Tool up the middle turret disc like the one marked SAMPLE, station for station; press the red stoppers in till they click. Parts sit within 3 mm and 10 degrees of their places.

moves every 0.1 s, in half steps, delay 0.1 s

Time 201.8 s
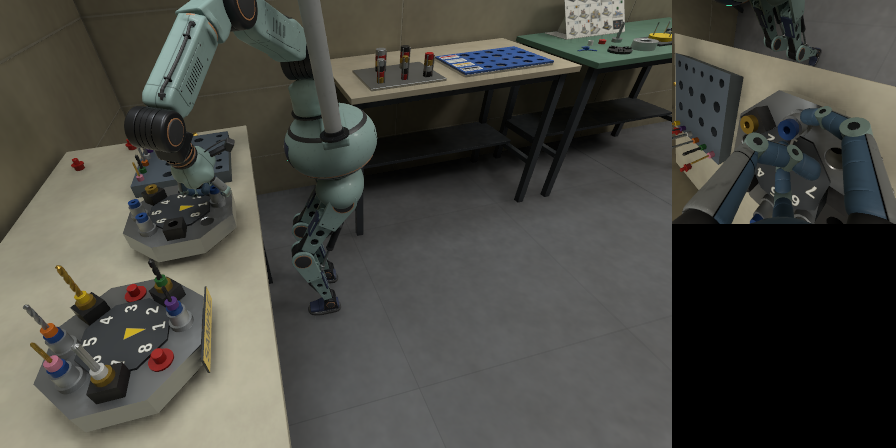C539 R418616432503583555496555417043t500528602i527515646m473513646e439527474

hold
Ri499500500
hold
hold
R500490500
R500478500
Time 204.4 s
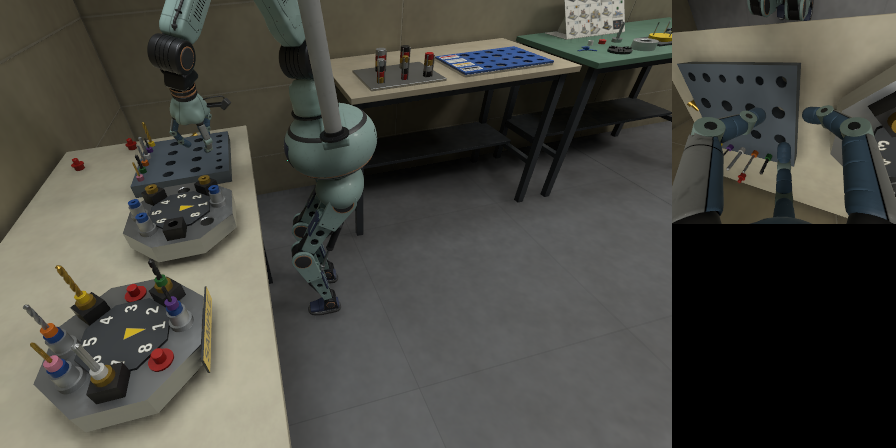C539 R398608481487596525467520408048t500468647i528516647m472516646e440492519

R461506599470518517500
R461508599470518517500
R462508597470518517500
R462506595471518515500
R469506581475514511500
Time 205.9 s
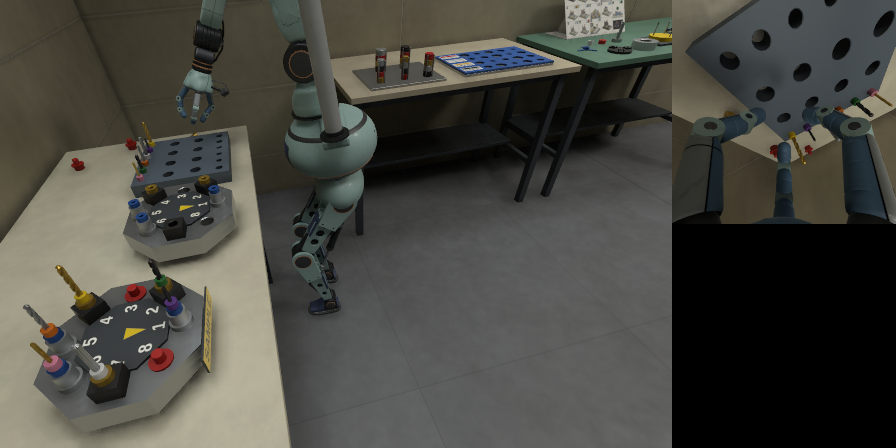C539 R374614539462589474439455434048t500468647i528516647m472516646e447484548

R460532592480510506500
R463546584485508504500
R469556572488506503500
R482556544
R493546521499502502500
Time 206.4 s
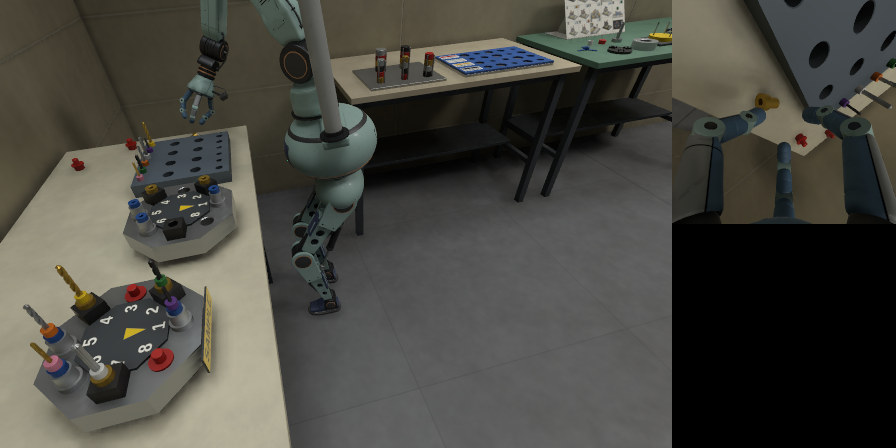C539 R364625561457582463437443447048t500468647i528516647m472516646e426494563

R497530505
R500514500
R500506500
hold
hold
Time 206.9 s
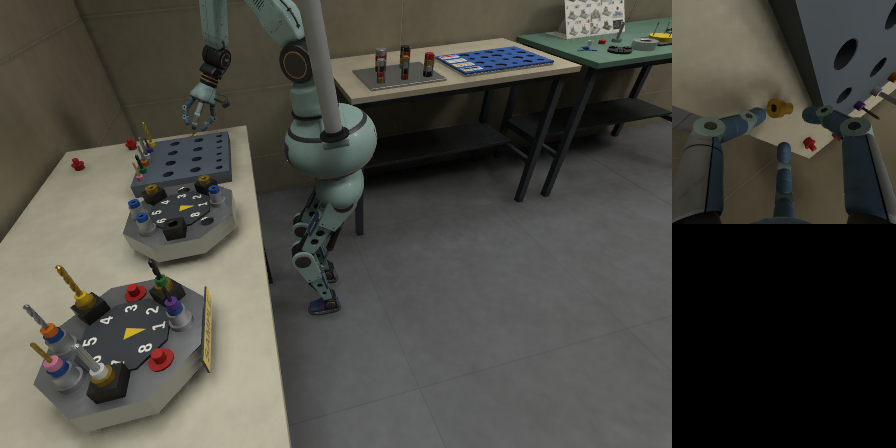C539 R363631563456582463437443447048t500468647i528516647m472516646e419499567

Rt500504500i501501500m498501500
Rt500511503
Rt500522495
Rt500529486
Rt500530481
Rt500526479
Rt500520483
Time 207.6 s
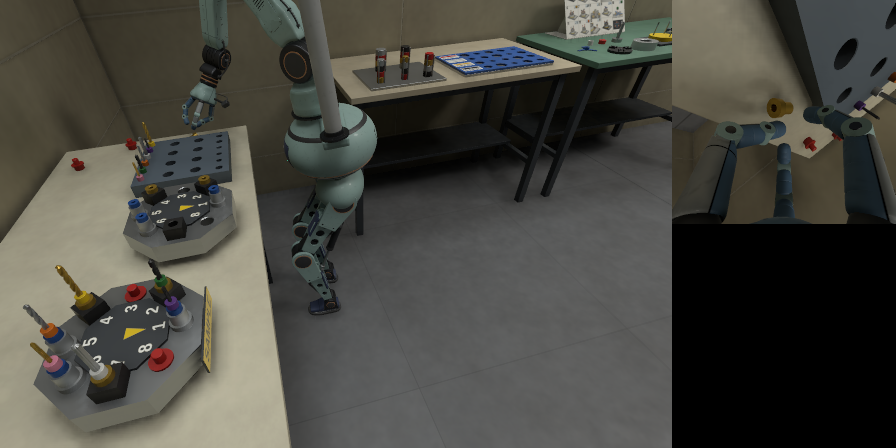C539 R363631563456582463437443447030t500498636i529517647m471517646e419499567

Rt500517484
Rt500514485
Rt500511484
Rt500506488
Rt500502493
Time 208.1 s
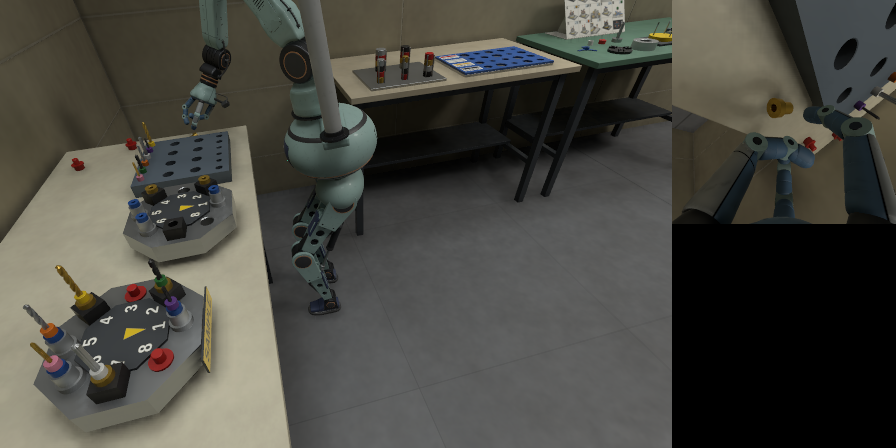C539 R363631563456582463437443447046t500526610i529517647m471517646e419499567

R501502498t500500496
R502510496500498500500t500499496
R502520496500494500500t500499496
R501526498
R500530500
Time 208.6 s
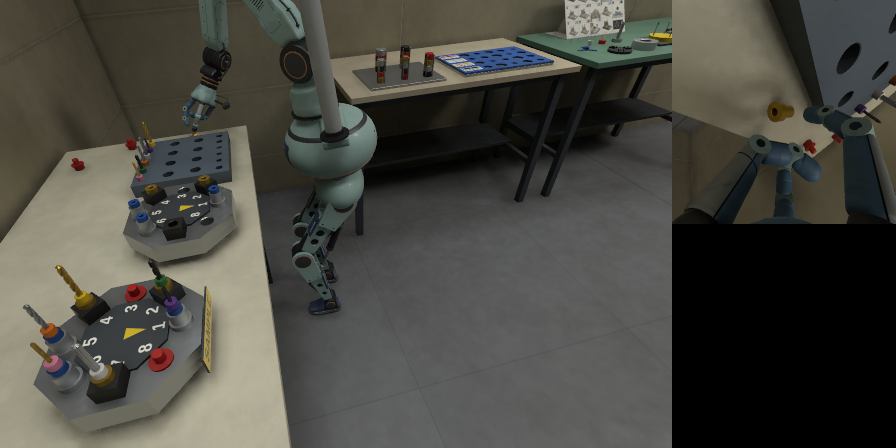C539 R364632562456582463438443447048t500528601i529517647m471517646e417500568

R500532500
R503530499t500500501
R503526499
R500518500t500501501
Rt500501501
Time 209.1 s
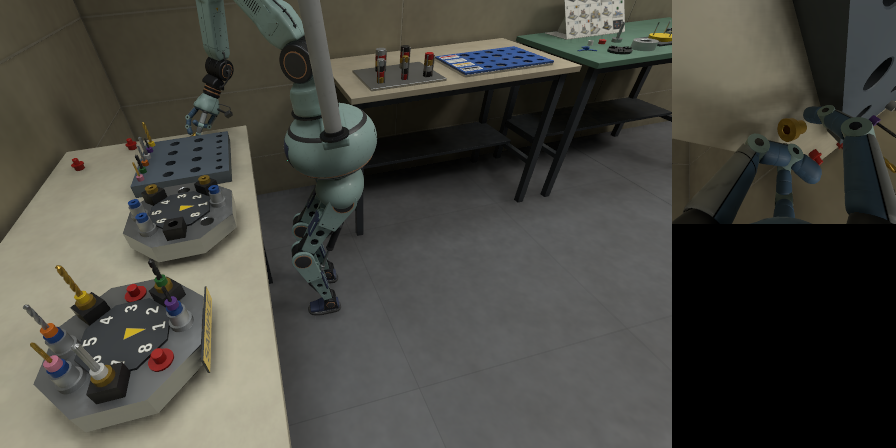C539 R364641562457582462439443446047t500527600i529517647m471517646e411506571

R500502500t500501502
hold
hold
Rt500500501i491495500m508495500
Ri489494500m510494500
Rm510494500
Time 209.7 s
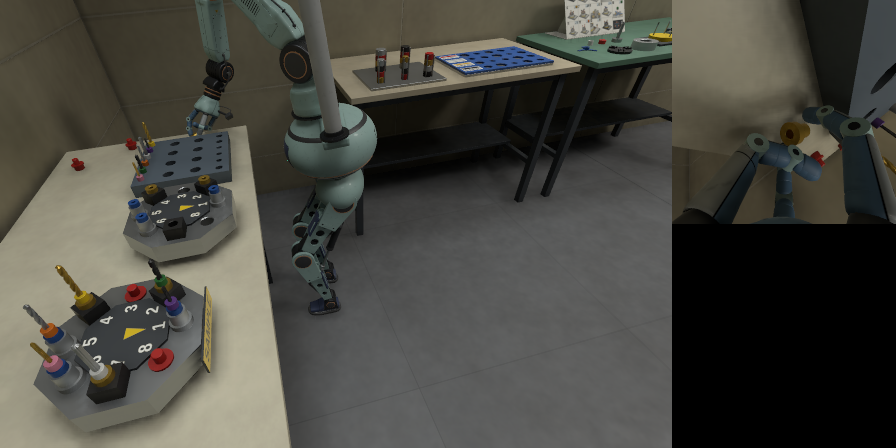C539 R364642562457582462439443446043t500529602i526515647m473515647e410507571

hold
Rm505497500
Ri496498499m507497499
Ri494497499m509496499
Ri492496498m510496497
Ri490496497m511497496
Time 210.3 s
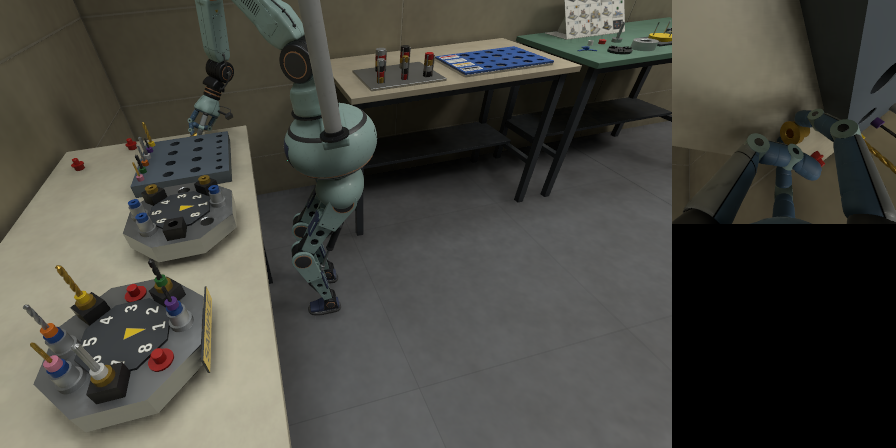C539 R364642562457582462439443446033t500528603i520511647m480511647e410507571

Ri489497496m511498495
Ri487498495m510500495
hold
hold
R500498500
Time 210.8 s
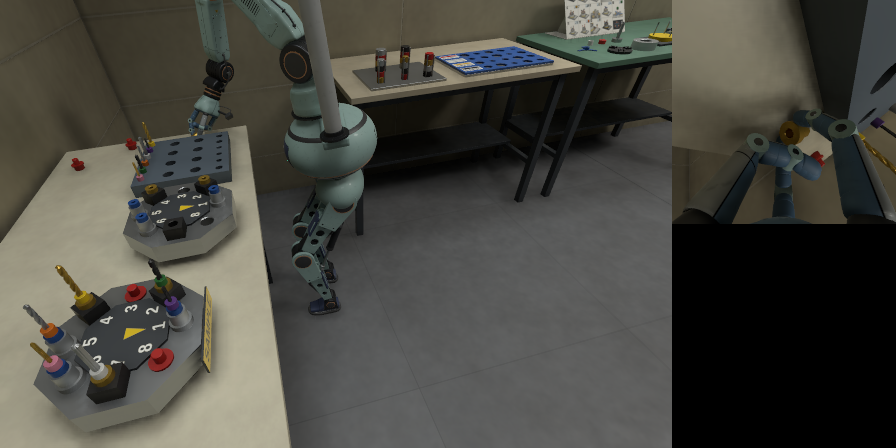C539 R364642562457582462439443446031t500528603i519509647m481509647e410507571

R500494500
R500490500
R500488500
R500484500
R500482500
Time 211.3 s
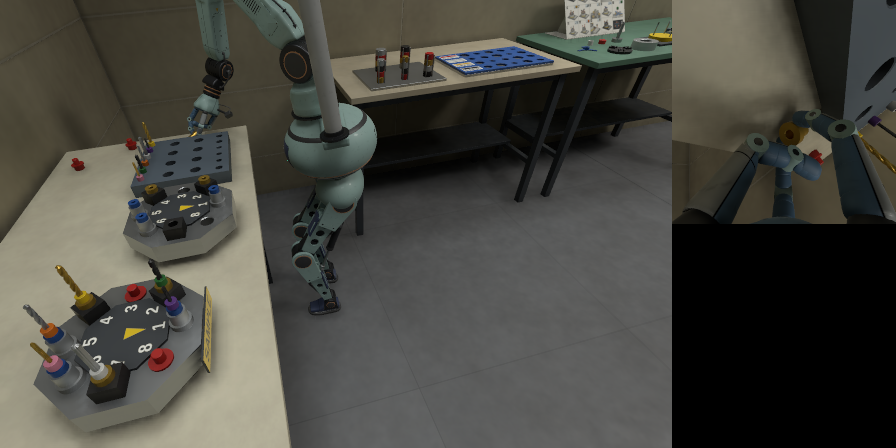C539 R364640562457582462439443446031t500529603i519509647m481510646e412505570

R500480500
R500480500
R500486500
hold
hold
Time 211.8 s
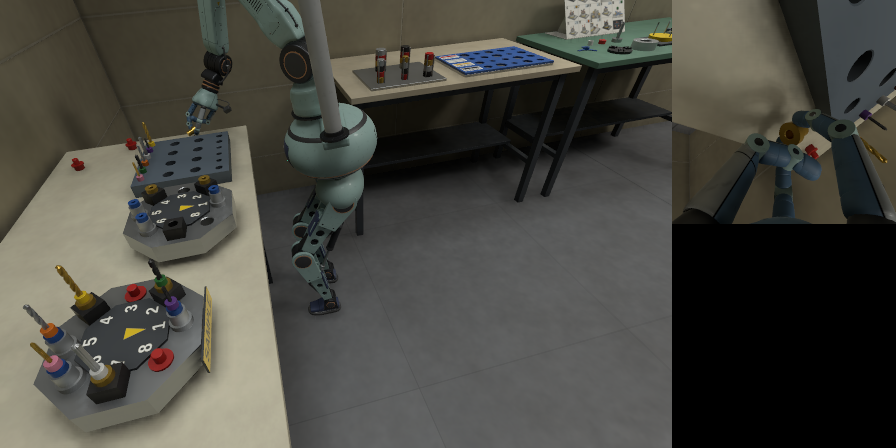C539 R364635562457582462439443446031t500529603i519509647m481510646e415502569

hold
R503476493
R507454481499500497500
R513446453499504493500
R518450424499506488500
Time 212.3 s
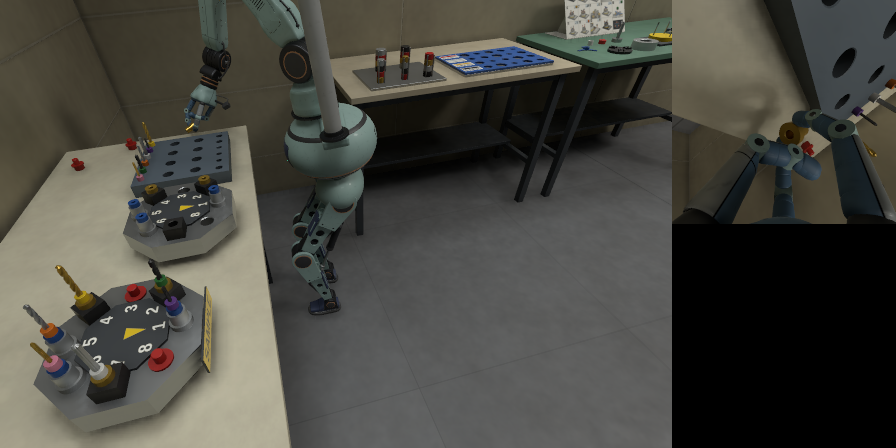C539 R364630560457582462438443446031t500528603i519509647m481510646e420498566

R521458406497508483500
R523468403497508479500
R523476403498510477500
R524480401497512474500
R524482401497512472500
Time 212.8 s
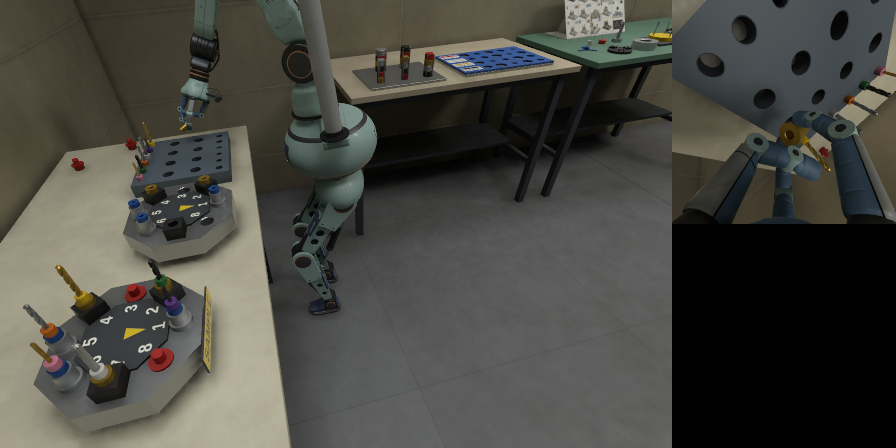C539 R370620536468588464426453452031t500529603i518509647m481510646e433489551

R522484400497514472500
R522484400498516471500
R522484400499516469500
R522486400500518467500
R523486398501518465500
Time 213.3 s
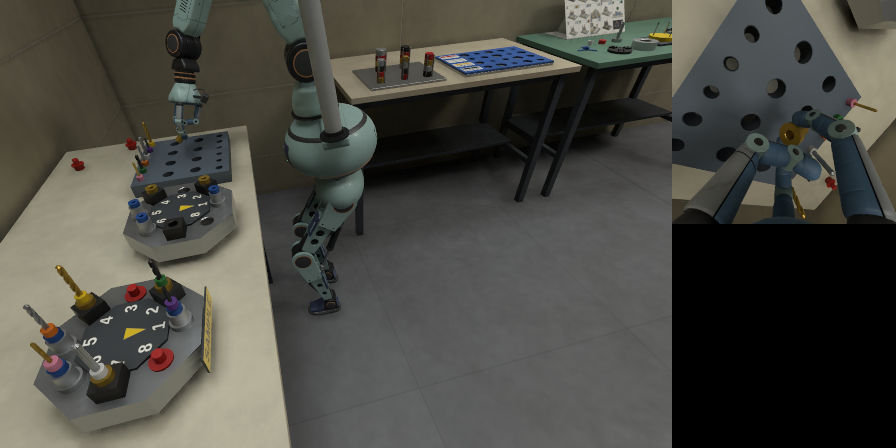C539 R377616509487593467411475463031t500529603i518509647m481510646e436488542

R522486400503518466500
R522486400503518466500
R522486400505520465500
R521486397505520465500
R521486397507518466500
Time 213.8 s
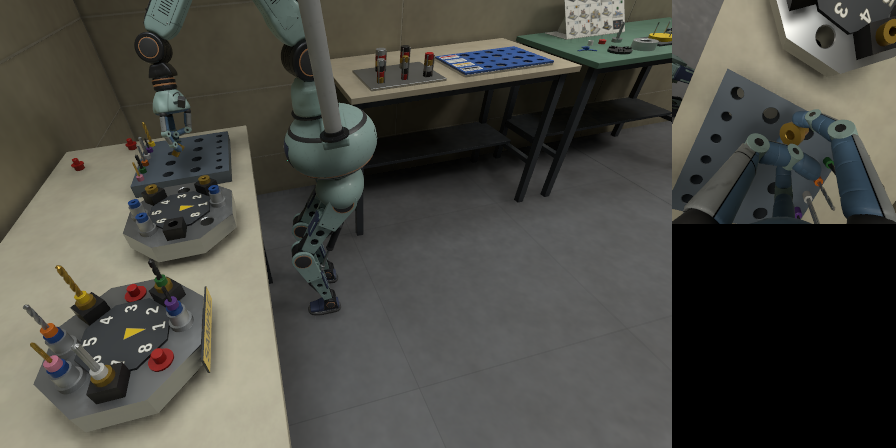C539 R383612482511595471402505479031t500528603i518509647m481510646e431492532

R523486398507518466500
R523486398508518468500
R522488400508518468500
R523486398508518468500
R522486400509516471500
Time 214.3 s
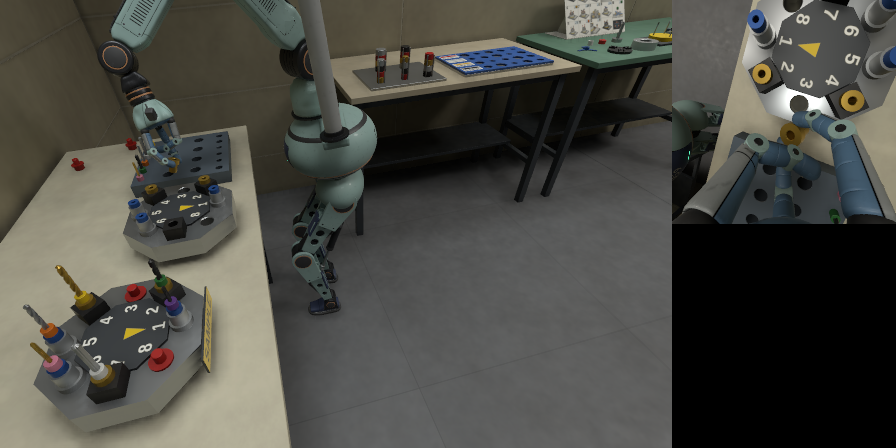C539 R390609454535591476406535498031t500528603i518509647m481510646e422501516

R522488400510514474500
R522490400509512476500
R522490400509512476500
R523492398510512478500
R523496398509510480500
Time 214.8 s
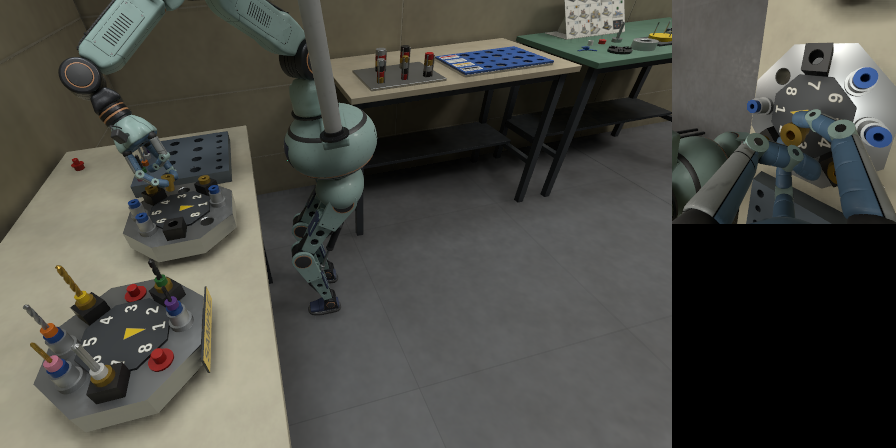C539 R397605427553582479418556514031t500529603i518509647m481511646e417517499

R523500403508508484500
R518510423505506489500
R513516449501504494500
R507514475
R502512492
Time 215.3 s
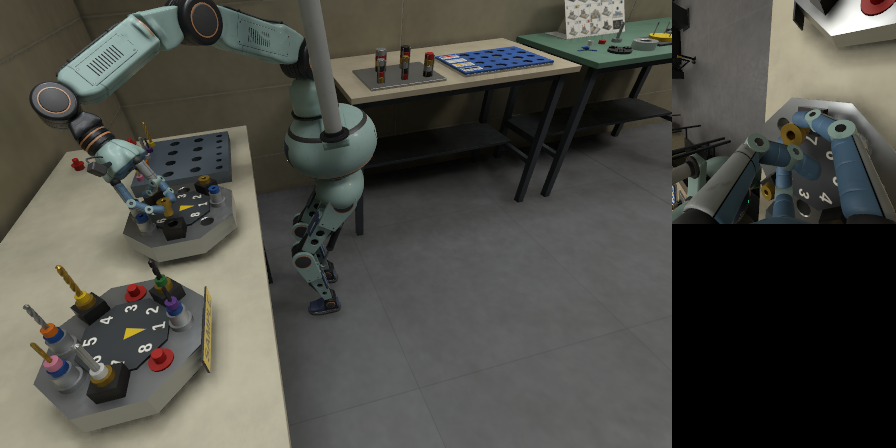C539 R402607404562576482427564523031t500529603i518509647m481511646e415537483

R498506499
hold
hold
hold
R502508501502500501500
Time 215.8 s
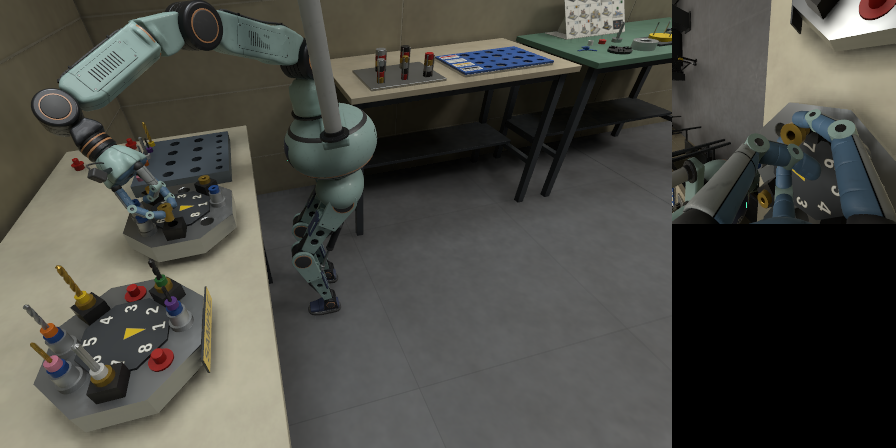C539 R403608403562576481427565523031t500528603i518509647m481511646e415538483

R504516502505500503500
R502520501
R500522500
R500526500
R500530500
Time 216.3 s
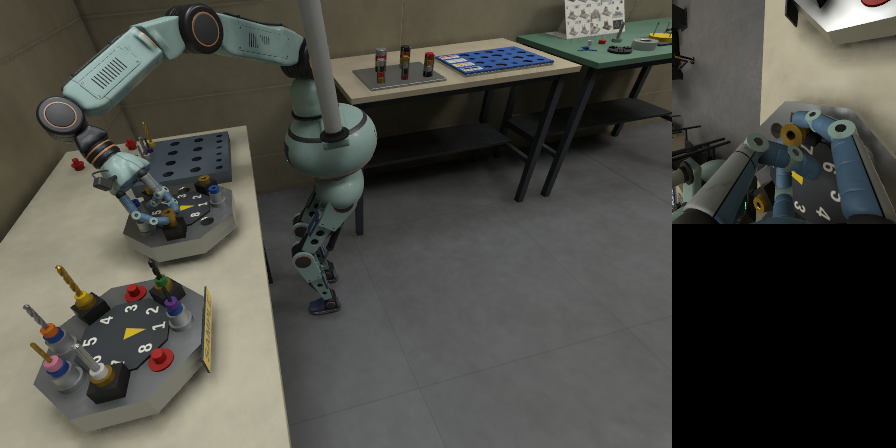C539 R403613404561577482427564524031t500528603i518509647m481511646e415540482

R500520500
hold
Ri500502500m501500501
Ri500504500m501501501
Ri510507500m490507500
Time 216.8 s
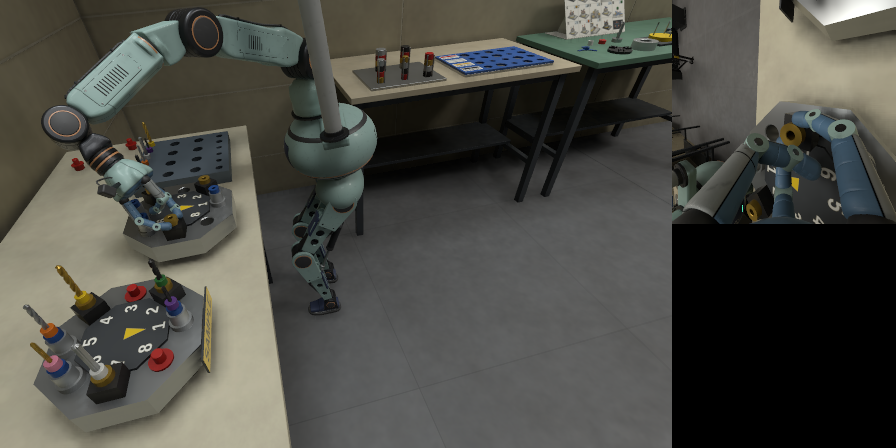C539 R403616404561577482427564524031t500529603i519509647m481510647e414541481

Ri508507499m493506498
Ri507506498m493507498
Ri509507499m493507497
Ri512509501m491508499
Ri515510503m488509501
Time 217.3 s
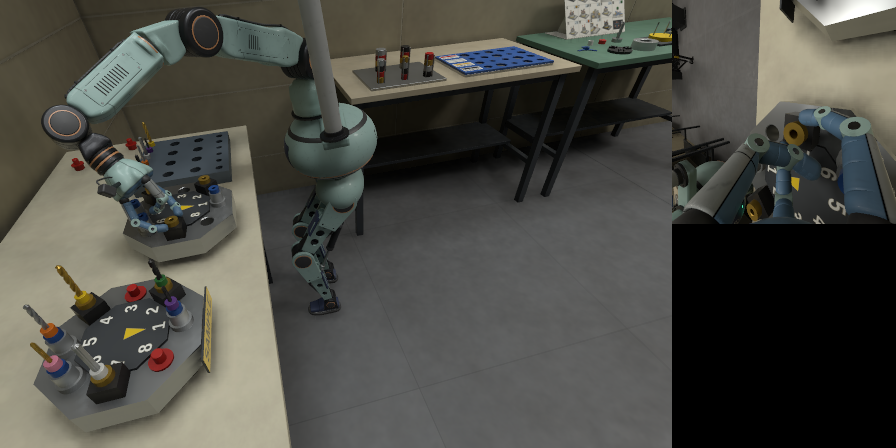C539 R403616404561577482427564524043t500529603i526514644m474515643e414541481

Ri506504504m491507504
Ri498498503m500499503
Ri492495501m506495502
Ri492495499m507494500
Rm505496500
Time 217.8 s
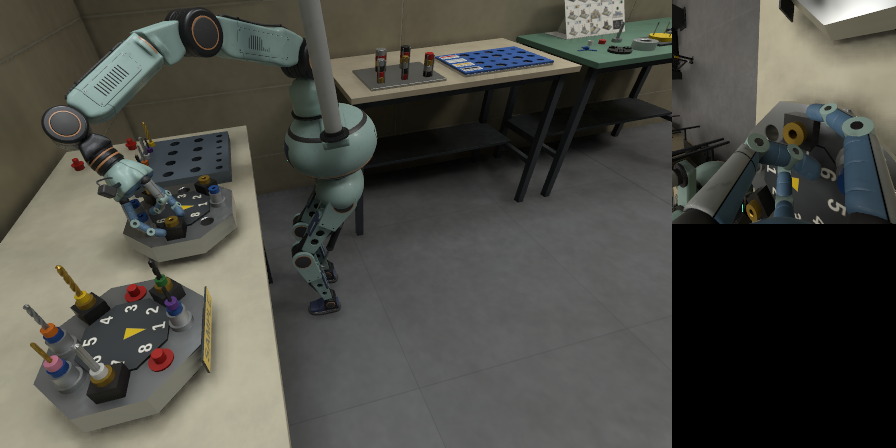C539 R403616404561577482427564524052t500528603i533518648m468519647e414541481

Ri492497497
Ri490497496m502499500
Ri489498496m503498500
R499492502i491500497m504498499
R500480500i495503500m505498499
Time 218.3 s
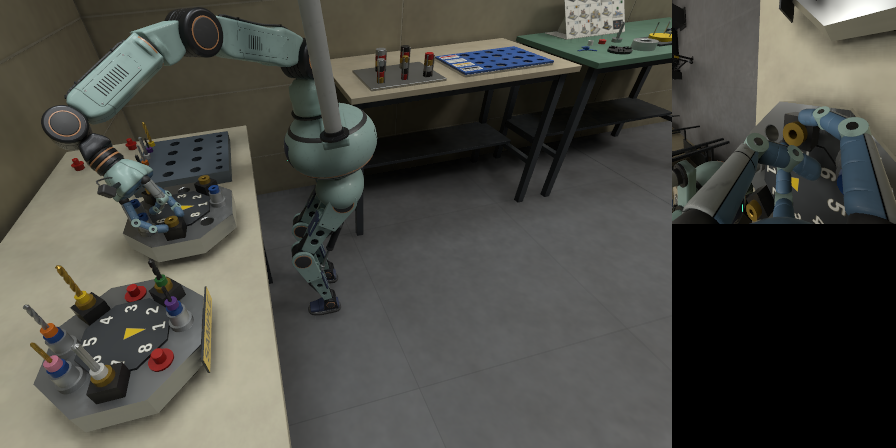C539 R403616404561577482427564524043t500529603i525513645m471516647e414541481

R500470500i500504502
R502468501i506502503m501500500
R502480501i507500502m498501501
R500494500m497501501
hold
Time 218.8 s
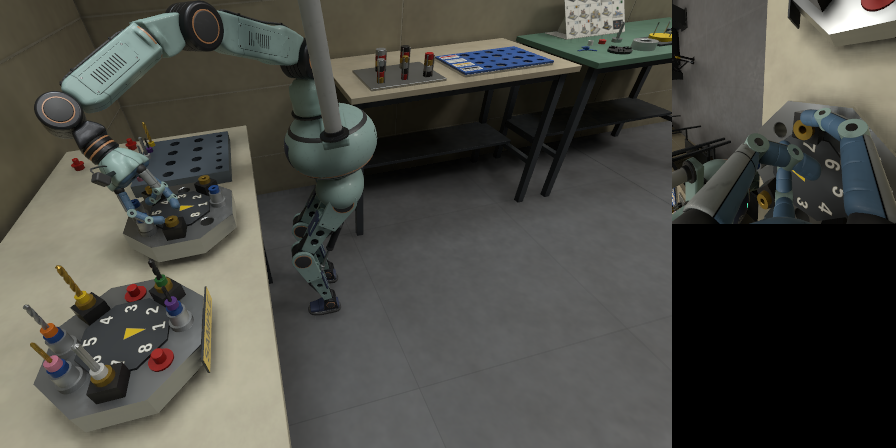C539 R403610404561577482427563525043t500529603i526516646m474515646e415538482

hold
R489488519499500502500t500489518i493496500m507496500
R479476541501500503500t500455541i493496500m507496500
R465472565502500505500t500457538
R456480581503500508500t500463525
